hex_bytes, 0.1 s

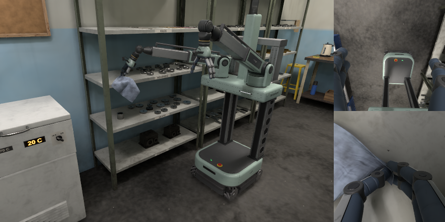R -349 435 1800, -55 83 -6, -42 -22 88, 0, tips 0 -5 146, 12 4 148, -12 3 147. L 199 278 1220, 0 100 0, -64 0 77, 126, tips 0 75 145, 12 -74 147, -12 -74 147. Camera 1442, 1 38 92, 100 -2 0

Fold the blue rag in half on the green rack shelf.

80A8017FF7FF80380EFFF800800800800800800800800800800800800800800800000800800800800800800800800800
